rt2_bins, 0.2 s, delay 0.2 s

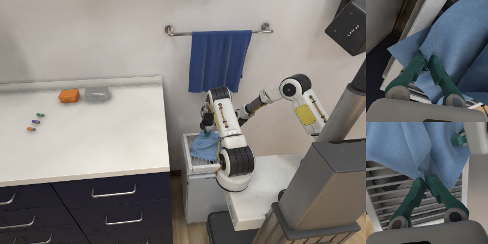R 444 99 682, 23 33 -92, 95 13 28, 2. L 539 165 617, 0 0 -100, -95 -32 0, 2. Camera -406 436 1523, 76 -10 -64, -12 -99 1

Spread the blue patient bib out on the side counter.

0 124 112 137 119 132 134 240 120 134 145 128 127 149 252
